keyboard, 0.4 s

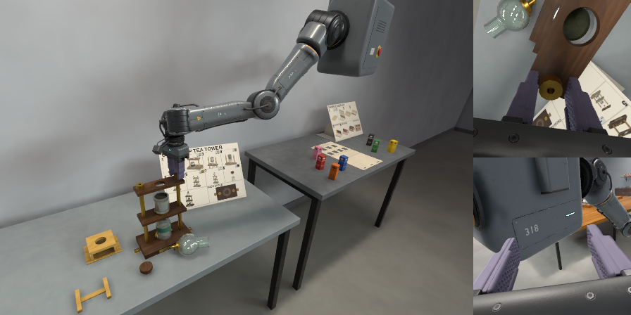R 398 2 1364, 9 -10 -99, -100 -4 -9, 81. L -204 461 810, 0 100 1, -79 -1 61, 34. Base. Camera 757, 2 42 90, 100 -5 0

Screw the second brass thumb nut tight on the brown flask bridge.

L> q48
